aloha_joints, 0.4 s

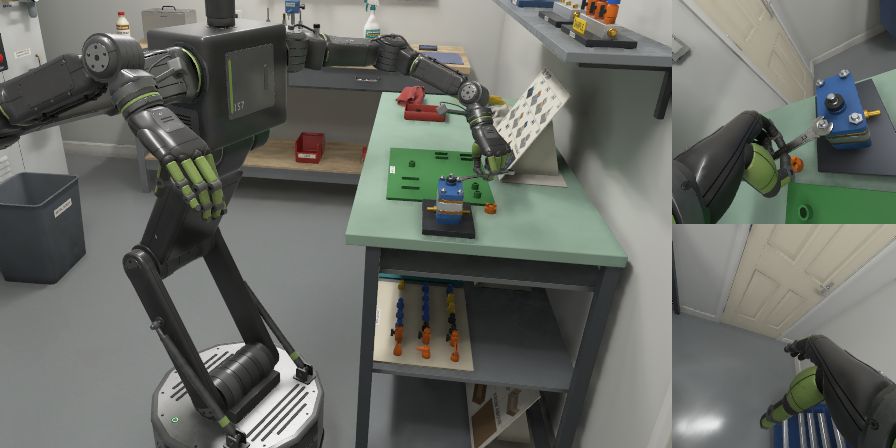R joints 112 106 -86 123 -93 79 -163, 342 -450 1137, 1 -1 -100, 100 0 1, 96, tips 15 -12 123, 21 106 124, 4 106 125, -13 107 122, -28 104 102. L joints 78 66 -92 81 111 -41 -37, 549 357 947, 6 -4 -100, -77 63 -7, 1, tips 18 -34 106, 19 -57 108, 6 -43 66, -10 -40 60, -20 -38 54. Torso joints 475. Base. Camera 930 -1008 1489, -46 77 -44, 85 52 2
[1.365, 1.145, -1.601, 1.412, 1.930, -0.708, -0.642, 0.01, 0.018, -0.034, 0.106, 0.019, -0.057, 0.108, 0.006, -0.043, 0.066, -0.010, -0.040, 0.060, -0.020, -0.038, 0.054, 1.956, 1.850, -1.505, 2.146, -1.621, 1.371, -2.844, 1.00, 0.015, -0.012, 0.123, 0.021, 0.106, 0.124, 0.004, 0.106, 0.125, -0.013, 0.107, 0.122, -0.028, 0.104, 0.102, 0.475, 0.000, 0.000, 0.000]

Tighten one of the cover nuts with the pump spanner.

[1.333, 1.069, -1.534, 1.283, 2.047, -0.836, -0.895, 0.00, 0.018, -0.039, 0.103, 0.020, -0.050, 0.104, 0.006, -0.043, 0.067, -0.010, -0.040, 0.059, -0.020, -0.038, 0.054, 1.956, 1.849, -1.505, 2.145, -1.621, 1.370, -2.844, 1.00, 0.015, -0.012, 0.123, 0.021, 0.106, 0.124, 0.004, 0.106, 0.125, -0.013, 0.107, 0.122, -0.028, 0.104, 0.102, 0.475, 0.000, 0.000, 0.000]
